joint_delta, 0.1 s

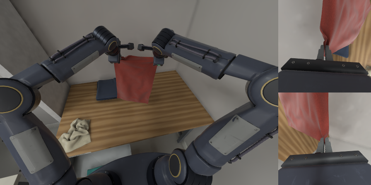R joints 17 14 43 90 -62 60 -35, 564 -229 1283, 68 -19 -71, 68 -20 71, 4. L joints -10 39 43 67 -65 61 -52, 627 -21 1285, 68 -20 -71, -68 19 -70, 4. Torso joints 590. Base. Head -12 48. Camera 50 -17 1602, 65 -14 -74, -21 -98 0

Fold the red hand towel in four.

R515503484492496492501503 L478543497451494494465498 B500500500 E500501
